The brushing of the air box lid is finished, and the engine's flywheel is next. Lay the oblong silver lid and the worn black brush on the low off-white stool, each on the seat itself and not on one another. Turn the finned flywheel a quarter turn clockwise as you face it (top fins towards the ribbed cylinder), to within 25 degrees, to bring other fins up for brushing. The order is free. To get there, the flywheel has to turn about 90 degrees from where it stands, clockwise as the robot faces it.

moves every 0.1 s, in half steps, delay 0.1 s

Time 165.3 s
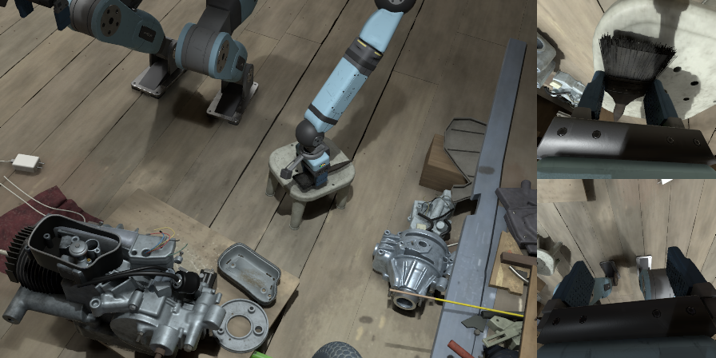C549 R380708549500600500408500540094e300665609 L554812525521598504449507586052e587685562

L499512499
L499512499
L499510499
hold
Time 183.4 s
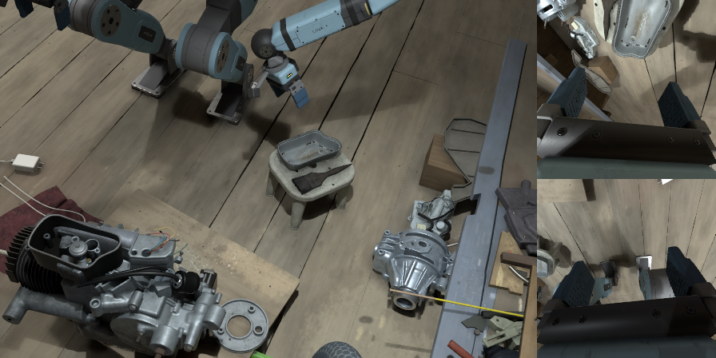C549 R380708549500600500408500540094e300665609 L534764553546588490450535579093e597670564

hold
hold
hold
hold
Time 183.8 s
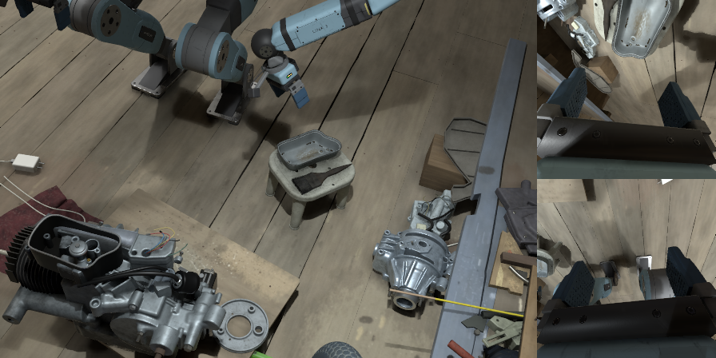C549 R380708549500600500408500540094e300665609 L534764553546588490450535579093e597670564

done
